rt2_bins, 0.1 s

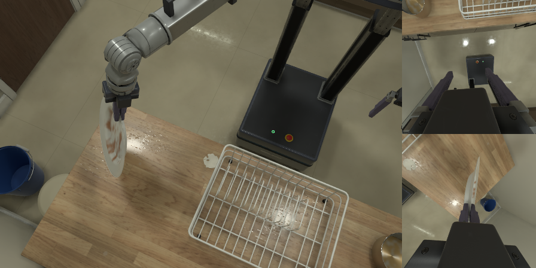R 782 -513 1234, 24 -15 -96, 65 -71 28, 3. L 485 169 1225, -1 0 -100, 0 -100 0, 80. Camera 1030 -167 2047, -33 -14 -93, -40 92 1

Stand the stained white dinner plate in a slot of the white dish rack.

0 125 136 126 139 134 123 254 128 128 128 128 128 128 0
